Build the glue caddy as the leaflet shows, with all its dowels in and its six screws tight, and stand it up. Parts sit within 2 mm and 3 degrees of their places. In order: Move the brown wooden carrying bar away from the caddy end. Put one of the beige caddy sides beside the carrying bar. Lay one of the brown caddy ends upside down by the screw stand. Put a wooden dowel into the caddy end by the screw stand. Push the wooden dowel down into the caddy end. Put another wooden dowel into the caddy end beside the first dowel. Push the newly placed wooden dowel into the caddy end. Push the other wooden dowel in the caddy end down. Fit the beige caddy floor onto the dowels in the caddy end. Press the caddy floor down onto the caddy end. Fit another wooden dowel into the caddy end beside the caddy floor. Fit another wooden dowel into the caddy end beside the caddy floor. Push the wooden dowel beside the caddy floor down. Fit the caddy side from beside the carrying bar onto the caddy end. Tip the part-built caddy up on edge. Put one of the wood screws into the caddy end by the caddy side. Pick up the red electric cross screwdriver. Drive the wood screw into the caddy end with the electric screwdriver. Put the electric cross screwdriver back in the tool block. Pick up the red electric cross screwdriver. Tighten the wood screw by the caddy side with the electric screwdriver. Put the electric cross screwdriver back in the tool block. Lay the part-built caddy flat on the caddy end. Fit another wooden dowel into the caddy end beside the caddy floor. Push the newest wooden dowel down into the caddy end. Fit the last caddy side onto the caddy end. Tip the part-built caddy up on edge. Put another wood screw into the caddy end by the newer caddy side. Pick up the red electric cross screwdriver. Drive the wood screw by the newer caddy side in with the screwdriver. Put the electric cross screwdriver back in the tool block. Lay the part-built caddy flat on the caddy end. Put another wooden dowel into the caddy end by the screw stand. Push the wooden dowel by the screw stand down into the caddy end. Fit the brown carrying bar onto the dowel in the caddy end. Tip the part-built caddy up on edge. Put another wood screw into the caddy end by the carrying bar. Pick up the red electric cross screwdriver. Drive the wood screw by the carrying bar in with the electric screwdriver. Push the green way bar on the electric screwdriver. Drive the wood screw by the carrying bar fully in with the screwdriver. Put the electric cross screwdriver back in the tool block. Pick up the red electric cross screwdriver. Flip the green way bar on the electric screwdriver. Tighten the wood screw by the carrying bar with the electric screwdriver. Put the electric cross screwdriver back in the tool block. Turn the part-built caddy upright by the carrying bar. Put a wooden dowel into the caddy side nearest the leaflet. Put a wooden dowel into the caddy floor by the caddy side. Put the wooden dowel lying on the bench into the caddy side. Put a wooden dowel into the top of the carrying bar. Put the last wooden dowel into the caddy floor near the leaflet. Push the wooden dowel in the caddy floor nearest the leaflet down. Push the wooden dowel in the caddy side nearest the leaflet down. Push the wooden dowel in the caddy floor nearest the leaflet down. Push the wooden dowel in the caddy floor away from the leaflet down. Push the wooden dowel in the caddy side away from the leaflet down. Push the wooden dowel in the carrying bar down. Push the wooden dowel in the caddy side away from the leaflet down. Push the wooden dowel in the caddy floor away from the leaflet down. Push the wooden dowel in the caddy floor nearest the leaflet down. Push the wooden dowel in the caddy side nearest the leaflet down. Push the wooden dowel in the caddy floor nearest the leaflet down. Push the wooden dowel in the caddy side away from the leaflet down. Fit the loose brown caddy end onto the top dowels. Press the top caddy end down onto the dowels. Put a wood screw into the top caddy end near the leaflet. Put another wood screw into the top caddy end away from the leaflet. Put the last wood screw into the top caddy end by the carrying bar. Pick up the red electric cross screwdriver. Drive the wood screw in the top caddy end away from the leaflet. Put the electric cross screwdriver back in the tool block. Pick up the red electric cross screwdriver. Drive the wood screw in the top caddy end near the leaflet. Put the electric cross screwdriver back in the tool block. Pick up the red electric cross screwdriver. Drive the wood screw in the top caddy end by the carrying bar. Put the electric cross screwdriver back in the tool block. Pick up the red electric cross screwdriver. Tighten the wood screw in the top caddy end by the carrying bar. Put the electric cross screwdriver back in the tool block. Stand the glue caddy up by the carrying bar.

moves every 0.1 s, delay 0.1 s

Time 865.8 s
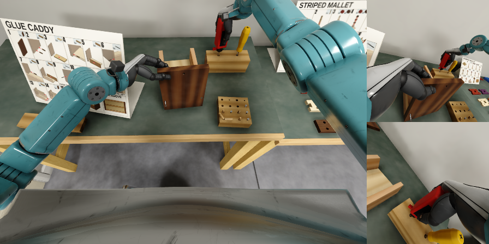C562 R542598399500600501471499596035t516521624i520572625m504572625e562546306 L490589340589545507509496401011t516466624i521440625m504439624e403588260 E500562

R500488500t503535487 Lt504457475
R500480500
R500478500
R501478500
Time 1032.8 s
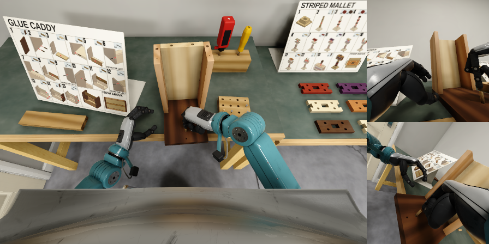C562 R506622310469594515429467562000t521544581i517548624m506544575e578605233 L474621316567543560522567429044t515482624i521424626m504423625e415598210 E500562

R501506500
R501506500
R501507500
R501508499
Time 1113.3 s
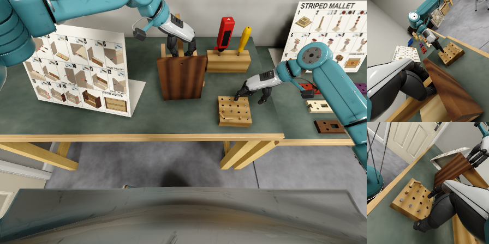C562 R565620337500600500401500516048t515504625i515591626m507544573e610579269 L502591361499600509400500492011t515468624i521442625m505442625e431532306 E500562

Rt500507491i500491487
Rt501509483i501491483
Rt501508491i500497497
Rt499503498i500498500m500500497
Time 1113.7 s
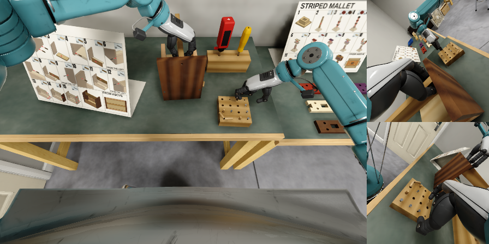C562 R565620337500600500401500516032t516514613i516579611m507543575e610579269 L502591361499600509400500492011t515468624i522442625m505442625e431532306 E500562

Rt499501496i500499496m499500500
Rt499499498i500500498
Rt500502498i500499500m500500498
Rt500499499i500501499m501500500
Rt500500501i500498498
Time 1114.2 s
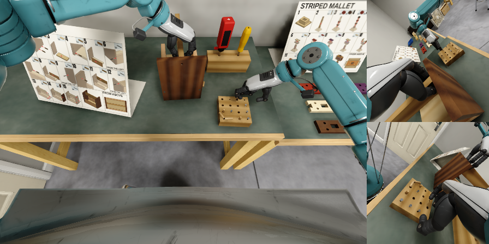C562 R565620337500600500401500516030t515516609i516578611m506543573e610579269 L503591361499600509400500492011t515468624i522442625m505442625e431532306 E500562

Rt500501500i500498498m500500498
Rt500500498i500500497m500500501
Rt500499500i500501500
Rt500501500i500499500m500500499
Rt501503498i501497499m500500501
Rt502509497i502491498
Rt502509498i501491499
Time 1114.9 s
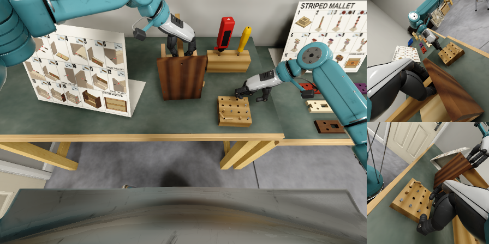C562 R565620337500600500401500516026t516518608i516575608m507543573e610579269 L503591361499600509400500492011t515468624i522442625m505442625e431532306 E500562

Rt501503499i501495500
Ri500498500
Rt500499500i500499500
Rt500501500
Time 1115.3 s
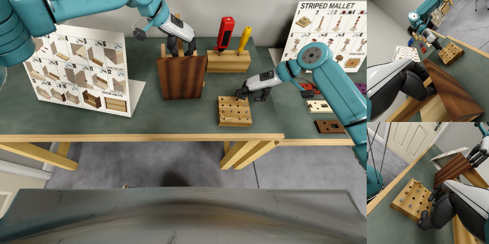C562 R565620337500600500401500516017t517523606i517568608m507543574e610579269 L503591361499600509400500492011t515468624i522442625m505442625e431532306 E500562

Rt500500499i500498500
Rt500503499i501496499m500500497
Rt500501500i500499500m499500500
Rt500503500i500498499m500500499
Rt500501500i500499500m500500501
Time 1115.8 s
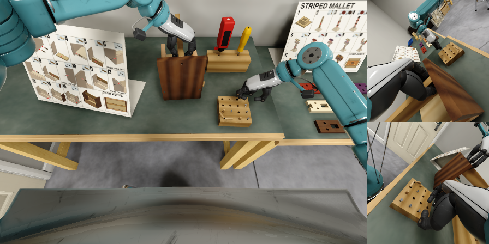C562 R565620337500600500401500516012t517526606i518565607m506543573e610579269 L503591361499600509400500492011t515468624i522442625m505442625e431532306 E500562

Rt500502500i500500501
Rt500502500i500498500m500501500
Ri500499500m500500501
Lt505456475i497526487
R500501500t501503499i501497499m500500499
R500503501t501500500i500499500m500501500
R500505501t500502499i500498499m500500499
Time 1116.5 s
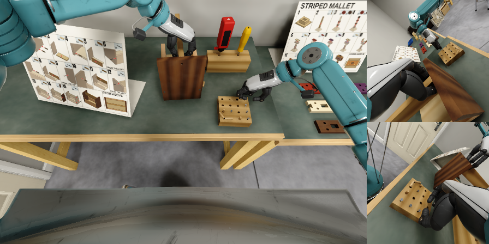C562 R565620337500600500401500516008t518530606i518562607m506544573e610579269 L502591361499600509400500492011t516468624i523442625m505442625e431532306 E500562

R500506501t500500501i500502501m500500501
R500506500
R500506500
R501506500
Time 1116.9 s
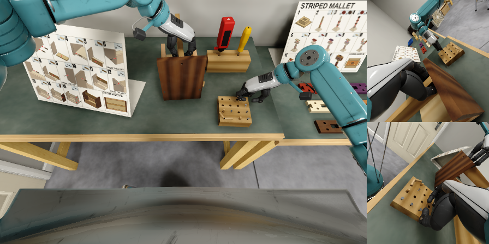C562 R565622337500600500401500516008t518530606i518564608m506543574e610579269 L502591361499600509400500492011t516468624i523442625m505442625e431532306 E500562

R501506500
R500506500i499500500
R500506500
R500506501
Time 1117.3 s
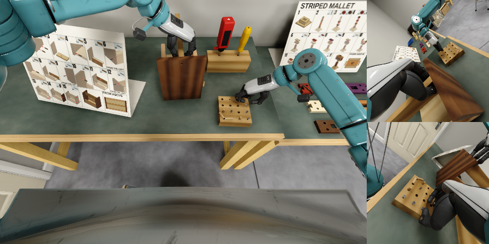C562 R566625337500600500401500516009t518530606i518564608m506544574e609580269 L502591361499600509400500492011t516468624i523442625m505442625e431532306 E500562

R500505501
R500503500
R501502500
hold
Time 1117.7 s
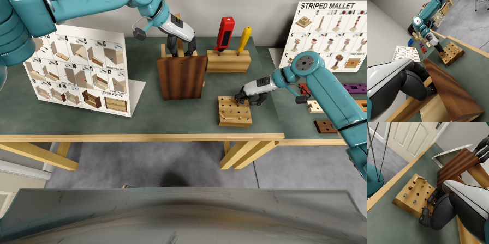C562 R566627337500600500401500516009t518530606i518564608m506544574e609580269 L503591361499600509400500492011t516468624i523442625m505442625e431532306 E500562

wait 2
R499501500
R499502500
R500503500
R500503500
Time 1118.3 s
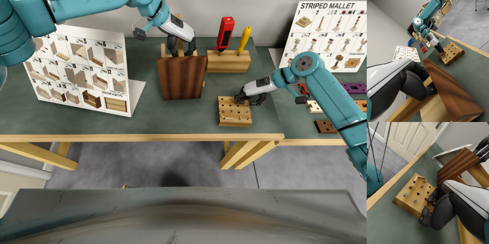C562 R566627337500600500401500516009t518530606i518564608m506544574e609581269 L502591361499600509400500492011t516468624i523442625m505442625e431532306 E500562

R499504500
R499504500
R500504500
R501504500
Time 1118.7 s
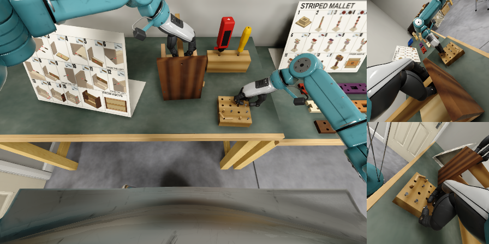C562 R565629337500600500401500516009t518530606i518564608m506544574e608581269 L502591361499600509400500492011t516468624i523442625m505442625e431532306 E500562

R500504500
R500504500
R500503500
R499502500
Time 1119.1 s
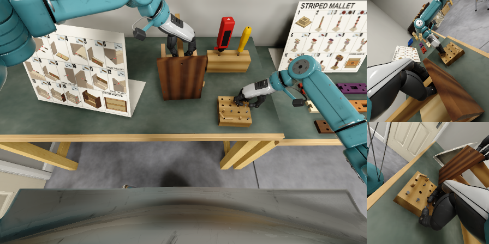C562 R566631337500600500401500516009t518530606i518564608m506544574e608582268 L502591361499600509400500492011t516468624i523442625m505442625e431532306 E500562

R499502500
hold
R500502500
hold
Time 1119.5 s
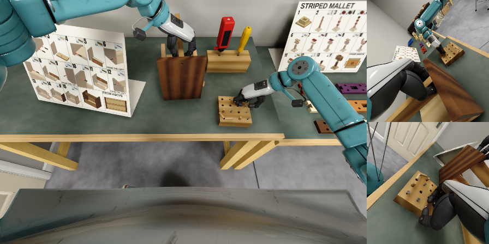C562 R565631337500600500401500516008t518530606i518564607m506544574e608582268 L502591361499600509400500492011t516468624i523442625m505442625e431532306 E500562

hold
hold
hold
hold
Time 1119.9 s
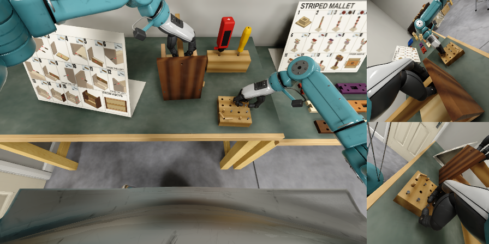C562 R565631337500600500401500516008t518530606i518564607m506544574e608582269 L503591361499600509400500492011t516468624i523442625m505442625e431532306 E500562

hold
hold
Ri500501501
hold
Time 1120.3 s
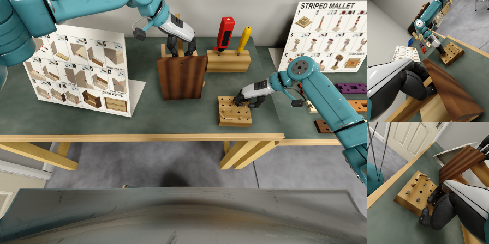C562 R565631337500600500401500516008t518530606i518564607m506544574e608582269 L503591361499600509400500492011t516468624i523442625m505442625e431532306 E500562

hold
hold
hold
R500502500
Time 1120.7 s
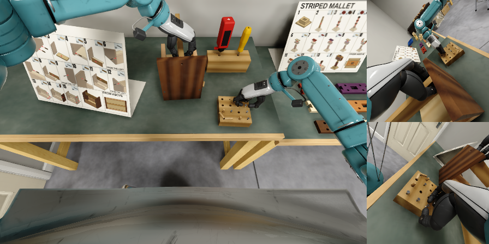C562 R565631337500600500401500516008t518530606i518564607m506544574e608582269 L503591361499600509400500492011t516468624i523442625m505442625e431532306 E500562

R501503500
R501504501
R501505501i499502502
hold
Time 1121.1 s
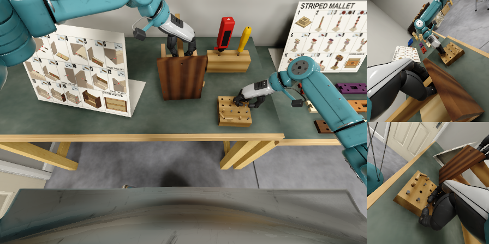C562 R565631337499600500401499516008t518530606i518564607m506544574e608582269 L503591361499600509400500492011t516468624i523442625m505442625e431532306 E500562

hold
hold
Rt499505500i500496501
Rt500505500
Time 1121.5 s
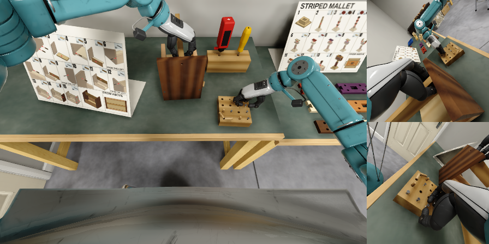C562 R565631338499600500401499516008t518530606i518564607m506544574e608582269 L503591361499600509400500492011t516468624i523442625m505442625e431532306 E500562

hold
Ri500496500
Rt500497501i500496501
Rt500496500i500496501
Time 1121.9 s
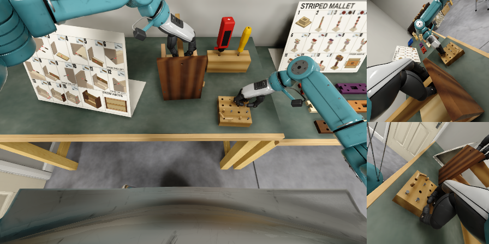C562 R565631338499600501401499516002t518534606i518559607m506544574e608582269 L503591361499600509400500492011t516468624i523442625m505442625e431532306 E500562

Ri501496501 Lt506456475
Ri501496500
R503503499i500496501
R503502499i500496501
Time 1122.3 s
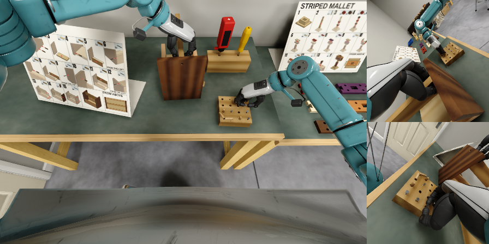C562 R565631338499600500401499516003t518531606i519555607m506544574e607582269 L503591361499600509400500492011t516468624i523442625m505442625e431532306 E500562

Ri500496501
Rt500502500i500500499m500500499
Rt500505499i500498498m500500497
hold
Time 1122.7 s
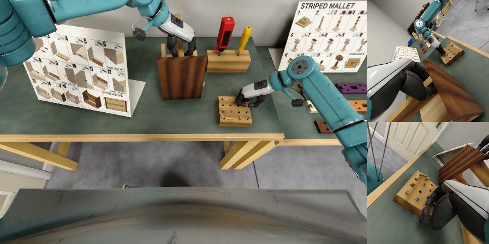C562 R566631338500600500401499516001t518532606i519553607m506544574e608582269 L503591361499600509400500492011t516468624i523442625m505442625e431532306 E500562

Rt500504499i500497499m500500497
Ri500496499m500500497
Rm500500497
Rt501503499m500500497
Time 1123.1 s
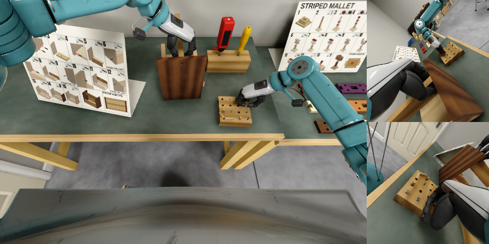C562 R566631338500600500401500516000t518535606i519552606m507544569e608582269 L502591361499600509400500492011t516468624i523442625m505442625e431532306 E500562

Ri501496499m500500497
Rm500500497
Rt500503499m500500497
hold
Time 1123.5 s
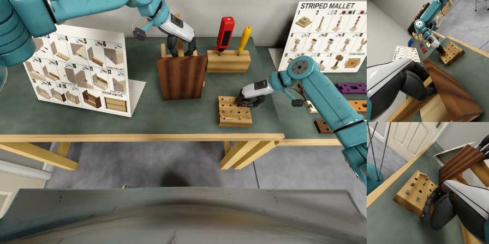C562 R566631338500600500401500516000t518535606i520552607m507544566e608582269 L503591361499600509400500492011t516468624i523442625m505442625e431532306 E500562

Rm500501498
R501500499
R501499499
R501497500
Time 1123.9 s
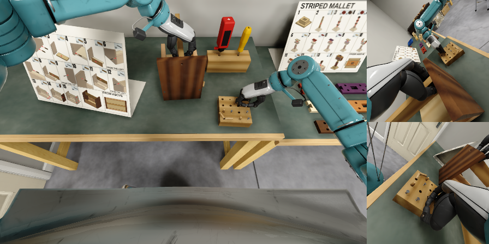C562 R566631337500600500401500516000t517535606i520551607m507545564e608582269 L503591361499600509400500492011t516468624i523442625m505442625e431532306 E500562

R501495501
R500493501t501502499i500498499
R500493500t501501499i500499500m500500502
R501493500m500499503
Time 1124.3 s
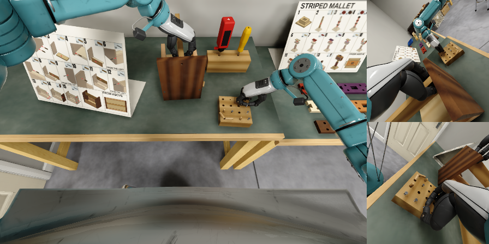C562 R566628337500600500401500516000t518535606i520551607m507545564e608581269 L502591361499600509400500492011t516468624i523442625m505442625e431532306 E500562

R501494500m500499503
hold
hold
hold
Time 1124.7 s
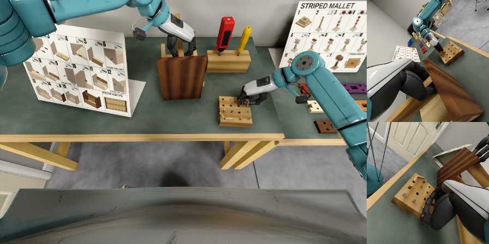C562 R566627337500600500401500516000t518535606i520551607m507544567e609580269 L503591361499600509400500492011t516468624i523442625m505442625e431532306 E500562

hold
hold
hold
hold
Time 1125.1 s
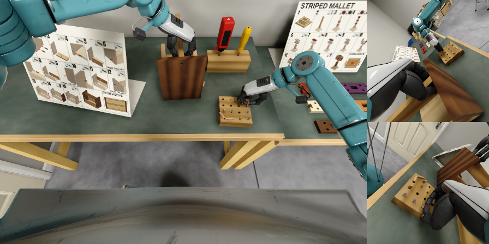C562 R566627337500600500401500516000t518535606i520551607m507544567e609580269 L503591361499600509400500492011t516468624i523442625m505442625e431532306 E500562

hold
hold
hold
hold
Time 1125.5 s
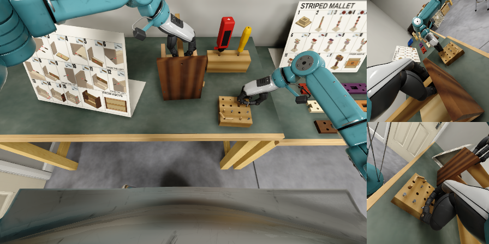C562 R566627337500600500401500516000t518535606i520551607m507544567e609580269 L503591361499600509400500492011t516468624i523442625m505442625e431532306 E500562

hold
hold
hold
hold
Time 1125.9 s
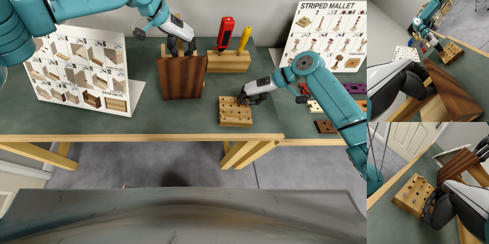C562 R566627337500600500401500516000t518535606i520551607m507544567e609580269 L503591361499600509400500492011t516468624i523442625m505442625e431532306 E500562

hold
hold
hold
hold
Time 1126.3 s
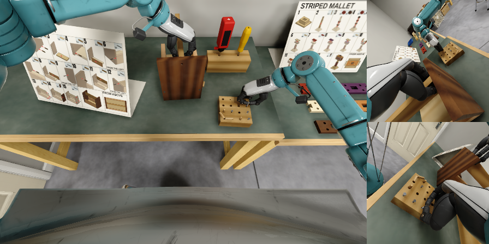C562 R566627337500600500401500516000t518535606i520551607m507544567e609580269 L503591361499600509400500492011t516468624i523442625m505442625e431532306 E500562

R500497500
R500494500
R500493500
R500493500t500502500i500497499m500500501
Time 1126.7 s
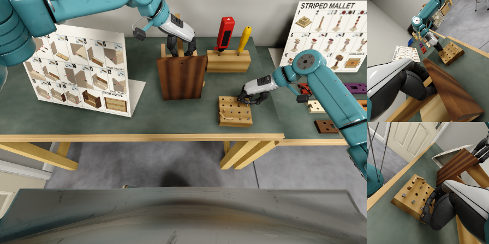C562 R566625337500600500401500516000t518535606i520551607m507544567e609580269 L503591361499600509400500492011t516468624i523442625m505442625e431532306 E500562

R500492500
R500492500
R500493500
R500494500
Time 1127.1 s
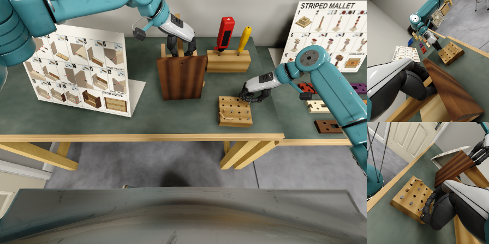C562 R566622337500600500401500516000t518535607i519550607m507544567e610579269 L502591361499600509400500492011t516468624i523442625m505442625e431532306 E500562

R500495500
R500496500
R500497500
hold
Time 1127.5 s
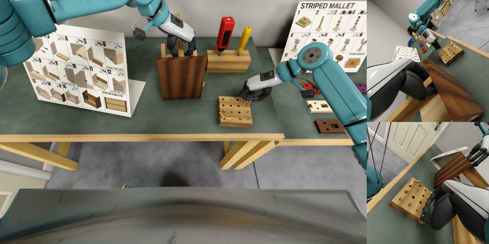C562 R566620337500600500401500516000t518535607i519550607m507544567e610579270 L502591361499600509400500492011t516468624i523442625m505442625e431532306 E500562

hold
hold
hold
hold
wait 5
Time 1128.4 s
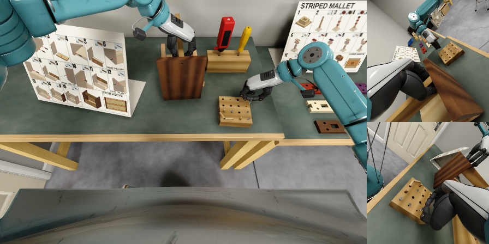C562 R566620337500600500401500516000t518535607i519550607m507544567e610578270 L502591361499600509400500492011t516468624i523442625m505442625e431532306 E500562

hold
hold
hold
R500496499501499499500
R499491497503497498500
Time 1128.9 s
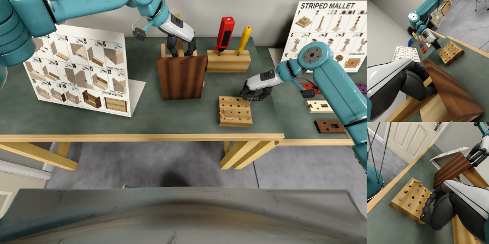C562 R566620337500600500401500516000t518535607i519550607m507544567e610578270 L502591361499600509400500492011t516468624i523442625m505442625e431532306 E500562

R496487496506495497500
R491485495508494496500
R487485495509493495500
R486487495510492494500
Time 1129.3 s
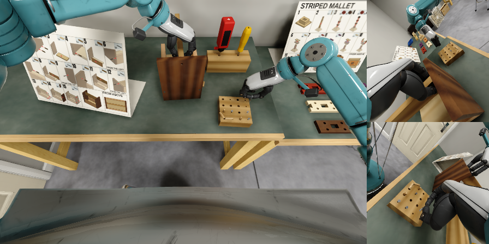C562 R563614336505599510400504509000t518535607i519550607m507544567e612577269 L502591361499600509400500492011t516468624i523442625m505442625e431532306 E500562

R485489495510492495500
R485491495510493495500
R485492495510493495500
R485492495509492495500
